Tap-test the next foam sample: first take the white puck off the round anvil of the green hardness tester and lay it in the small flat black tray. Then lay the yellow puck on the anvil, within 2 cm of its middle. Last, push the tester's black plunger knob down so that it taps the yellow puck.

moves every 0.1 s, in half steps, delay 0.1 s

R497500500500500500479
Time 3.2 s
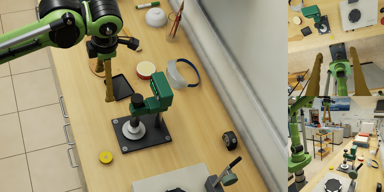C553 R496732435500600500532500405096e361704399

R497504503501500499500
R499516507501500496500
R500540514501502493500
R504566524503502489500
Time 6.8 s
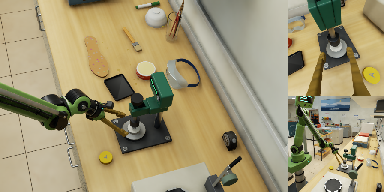C553 R516857481567573511517500401075e393710421

R547524507
R538518504
R528512503
R514504503
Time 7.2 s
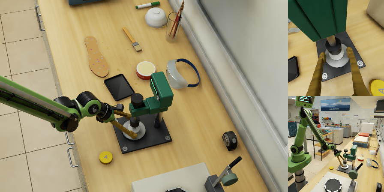C553 R524861482567573511517500401075e401713425

R504500501
hold
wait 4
R496496499
hold
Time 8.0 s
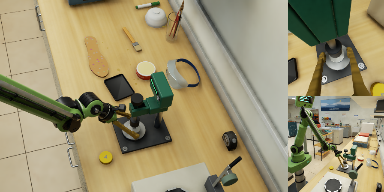C553 R525861482567573511517500401075e402714425

R497496500
R499496501
hold
R497496500500500500468
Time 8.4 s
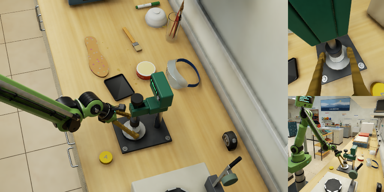C553 R525861482567573511517500401075e402714425

hold
hold
hold
hold
hold
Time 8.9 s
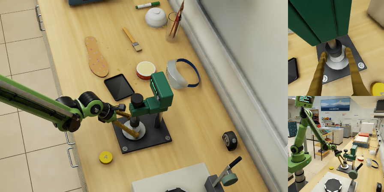C553 R525861482567574511517500401056e402713425

hold
hold
hold
hold
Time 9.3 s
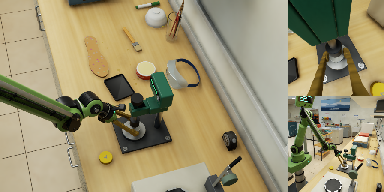C553 R525861482567574511517500401052e402713425

R496496499
R489490497
R473486496
R446486492
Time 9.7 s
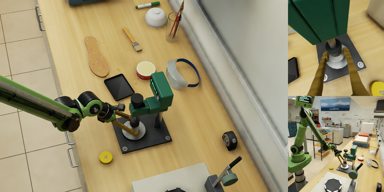C553 R523860481567574511516500401052e400712424

R425490494
R425494511
R441496534
R467498568
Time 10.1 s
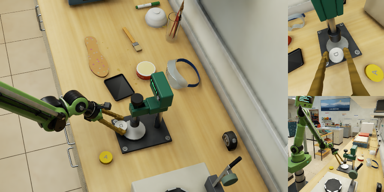C553 R509859484567573511516500401052e392710422

R485496595500500500500
R497498615
R500496617
R498496616
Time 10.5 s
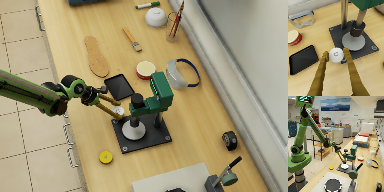C553 R507858506567573510516499401052e394713432

R500496617
R500498617
R501498613
R498500599
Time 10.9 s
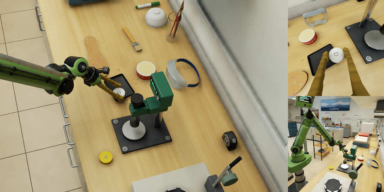C553 R507858530567573510516500401052e398718444

R496504578
R498514548
R499520521
R499514504
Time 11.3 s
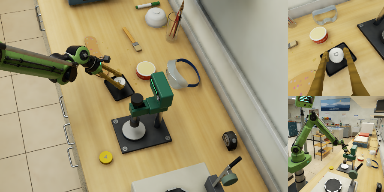C553 R507861541567573511516500401052e400722452

R497502500
R497498500
hold
hold
R499502499
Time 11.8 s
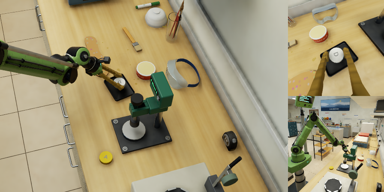C553 R507862541567573511516500401052e400723452

R499510499
R499518499
R497522500
R497518500
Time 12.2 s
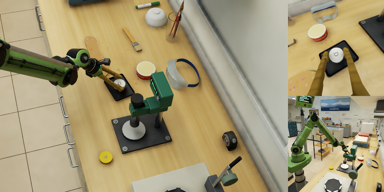C553 R507866541567573511516500401052e402724454

R499510499
R499504499
hold
hold
R497500500500500500520
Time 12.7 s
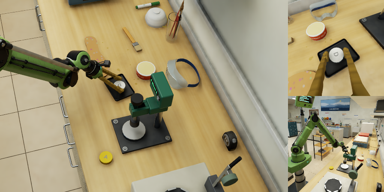C553 R507868541567573511516500401052e403725455

hold
hold
hold
hold
hold
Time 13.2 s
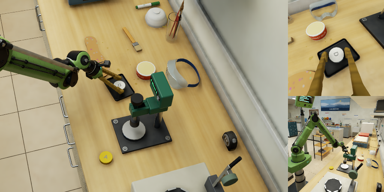C553 R507868541567573511517500401069e403725455

hold
hold
R499484501
R499470499
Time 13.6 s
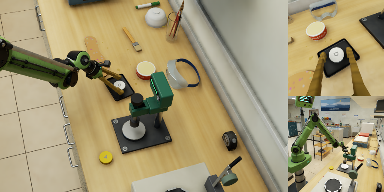C553 R507867541567573511516500401072e402725455

R496452490
R494442477
R491448449501498499500
R488466424
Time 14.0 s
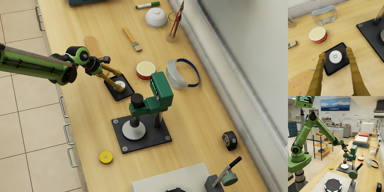C553 R507857536567574512517500401072e397719446

R484486403499498499500
R482498396499498499500
R482502393500498500500
R482502390500498500500
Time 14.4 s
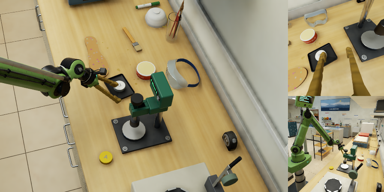C553 R504856515567573513519500402072e393713434

R481504391
R481504391499498499500
R482502393
R482502393
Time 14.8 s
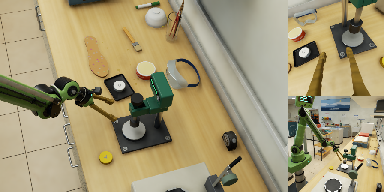C553 R501857493567573515521501402072e388709423

R482502393499500501500
R482504393499498501500
R482502390
R482502393
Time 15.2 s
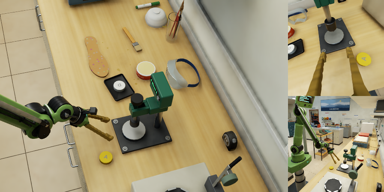C553 R498858473566573516522501403072e384707415

R482502398497500500500
R485502410
R489502434499500499500
R491500458
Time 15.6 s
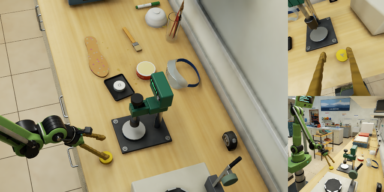C553 R495859452566573516523501403072e378705407

R497498480
R499498493499500501500
hold
R497496500
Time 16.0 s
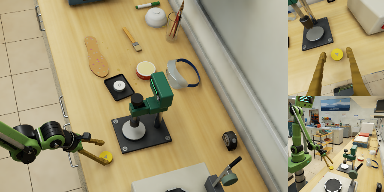C553 R495860449566573516524500403072e377705406

R497498500499500499503
R501506501
R506514503
R511528503
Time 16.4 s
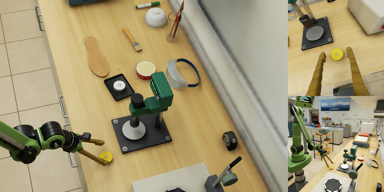C553 R495861449566573516524500403075e380706408

R514538503
R514536503
R509524503
R500510500
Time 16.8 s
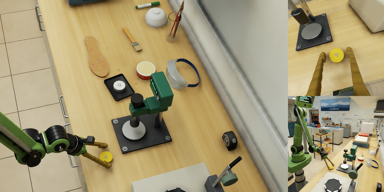C553 R498868450567573516524500403075e393709413

R500502500
hold
hold
R499498499500500500468
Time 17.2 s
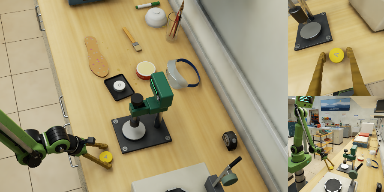C553 R498869450566573516524500403075e394709413

hold
hold
hold
hold
hold
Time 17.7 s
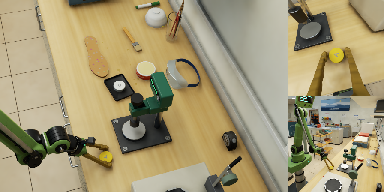C553 R498869450566573516524500403054e394709413

hold
hold
hold
hold
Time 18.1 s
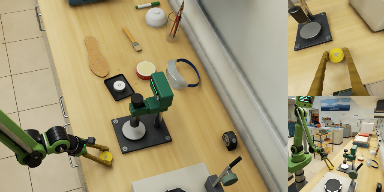C553 R498869450566573516524500403052e394709413

R499490501
R499478501
R500462508
R504450521
